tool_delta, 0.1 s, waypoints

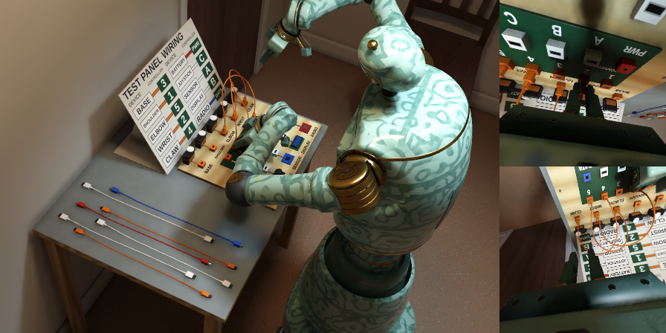R 154 1180 1457, -37 91 17, -42 0 -91, 20. L 86 1379 1276, -54 81 23, -41 -1 -91, 12. Base. Camera 1433, 7 76 65, 100 -9 0

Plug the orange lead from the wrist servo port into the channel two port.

R501500501500499500500 L505501507499501499488 B500500500
